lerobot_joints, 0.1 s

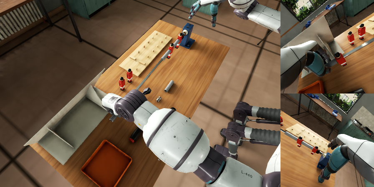R joints 112 32 -47 120 56 -116 63, 690 -75 1064, 0 0 -100, 100 0 0, 119, tips 21 -14 152, 30 130 154, 6 130 155. L joints -19 103 54 86 93 -53 8, 778 639 937, 0 0 -100, -100 -1 0, 14, tips 20 -38 153, 34 -73 154, 9 -73 155. Torso joints 289. Camera 502 851 1619, 30 -45 -84, -82 -57 1
{"right_j1.pos": 112.1, "right_j2.pos": 32.4, "right_j3.pos": -47.2, "right_j4.pos": 119.6, "right_j5.pos": 56.0, "right_j6.pos": -115.6, "right_j7.pos": 63.1, "right_grip.pos": 100, "right_thumb_x.pos": 21.3, "right_thumb_y.pos": -13.6, "right_thumb_z.pos": 151.9, "right_index_x.pos": 30.0, "right_index_y.pos": 129.6, "right_index_z.pos": 153.6, "right_middle_x.pos": 5.7, "right_middle_y.pos": 130.2, "right_middle_z.pos": 154.5, "left_j1.pos": -18.8, "left_j2.pos": 102.7, "left_j3.pos": 54.3, "left_j4.pos": 85.8, "left_j5.pos": 92.6, "left_j6.pos": -52.7, "left_j7.pos": 8.1, "left_grip.pos": 12, "left_thumb_x.pos": 20.0, "left_thumb_y.pos": -38.2, "left_thumb_z.pos": 153.2, "left_index_x.pos": 33.8, "left_index_y.pos": -73.5, "left_index_z.pos": 154.1, "left_middle_x.pos": 8.6, "left_middle_y.pos": -72.7, "left_middle_z.pos": 154.9, "t1.pos": 288.8}

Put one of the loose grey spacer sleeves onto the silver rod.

{"right_j1.pos": 112.1, "right_j2.pos": 32.5, "right_j3.pos": -47.2, "right_j4.pos": 119.6, "right_j5.pos": 56.0, "right_j6.pos": -115.6, "right_j7.pos": 63.0, "right_grip.pos": 100, "right_thumb_x.pos": 21.2, "right_thumb_y.pos": -13.5, "right_thumb_z.pos": 151.9, "right_index_x.pos": 30.0, "right_index_y.pos": 129.5, "right_index_z.pos": 153.6, "right_middle_x.pos": 5.7, "right_middle_y.pos": 130.2, "right_middle_z.pos": 154.5, "left_j1.pos": -18.6, "left_j2.pos": 102.7, "left_j3.pos": 54.2, "left_j4.pos": 86.6, "left_j5.pos": 92.1, "left_j6.pos": -52.7, "left_j7.pos": 9.1, "left_grip.pos": 0, "left_thumb_x.pos": 22.3, "left_thumb_y.pos": -62.3, "left_thumb_z.pos": 145.3, "left_index_x.pos": 32.1, "left_index_y.pos": -63.2, "left_index_z.pos": 150.4, "left_middle_x.pos": 7.8, "left_middle_y.pos": -60.6, "left_middle_z.pos": 149.5, "t1.pos": 288.8}
